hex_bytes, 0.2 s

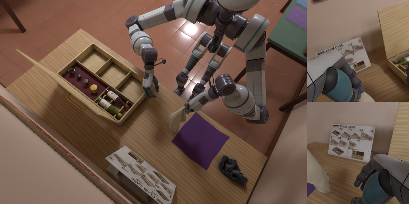R 106 1182 584, 44 86 -27, -53 0 -85, 26, tips 21 35 153, 30 81 154, 6 82 154. L 275 1029 433, -22 96 19, 66 0 75, 0, tips 16 -52 151, 30 -57 153, 7 -62 154. Base. Camera 2197, 7 91 40, 100 -8 0

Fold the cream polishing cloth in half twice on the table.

82A8087F780C8EB7FFBD27FF7E680080081B80080080E80080A7CD6F47F988E821FFF800800800800800800800800800800800800
